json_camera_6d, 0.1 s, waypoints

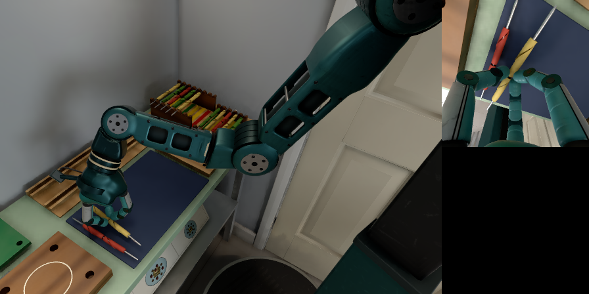R -254 158 688, -10 73 67, 56 -52 64, 4, tips 0 -19 152, 5 3 150, -6 4 148. Base. Camera 653, 10 -73 -67
{"arm": {"position": [-0.254, 0.158, 0.688], "rotation": [-0.820, -0.443, 0.363, 0.564, -0.516, 0.644], "gripper": 0.004, "thumb": [0.000, -0.019, 0.152], "index": [0.005, 0.003, 0.150], "middle": [-0.006, 0.004, 0.148]}, "base": [0.000, 0.000, 0.000]}

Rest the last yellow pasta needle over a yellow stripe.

{"arm": {"position": [-0.236, 0.098, 0.681], "rotation": [-0.721, -0.541, 0.434, 0.682, -0.438, 0.586], "gripper": 0.013, "thumb": [0.000, 0.007, 0.138], "index": [-0.019, -0.011, 0.129], "middle": [0.013, -0.008, 0.131]}, "base": [0.000, 0.000, 0.000]}
